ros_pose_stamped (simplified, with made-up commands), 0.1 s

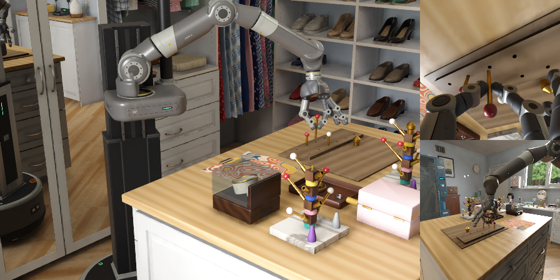R 299 663 96, 26 -2 -97, 11 99 1, 3, tips 0 -15 176, 30 102 173, 0 11 178, -30 106 171. Base. Camera 2205 -457 823, -89 31 -34, 34 94 -2
pose: {position: {x: 0.2994, y: 0.6633, z: 0.0961}, orientation: {x: 0.053, y: 0.990, z: -0.003, w: 0.131}}
gripper: {position: 0.0028}
thumb: {thumb_x: 0.0000, thumb_y: -0.0153, thumb_z: 0.1757}
index: {index_x: 0.0303, index_y: 0.1020, index_z: 0.1730}
middle: {middle_x: 0.0000, middle_y: 0.0107, middle_z: 0.1783}
ring: {ring_x: -0.0303, ring_y: 0.1062, ring_z: 0.1711}
base: {forward: 0.0000, left: 0.0000, turn_left: 0.000}

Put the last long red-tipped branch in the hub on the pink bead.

pose: {position: {x: 0.2974, y: 0.6627, z: 0.0998}, orientation: {x: 0.057, y: 0.990, z: -0.002, w: 0.125}}
gripper: {position: 0.0000}
thumb: {thumb_x: 0.0000, thumb_y: -0.0078, thumb_z: 0.1730}
index: {index_x: 0.0303, index_y: 0.0965, index_z: 0.1755}
middle: {middle_x: 0.0000, middle_y: -0.0012, middle_z: 0.1729}
ring: {ring_x: -0.0303, ring_y: 0.1024, ring_z: 0.1732}
base: {forward: 0.0001, left: 0.0000, turn_left: 0.000}
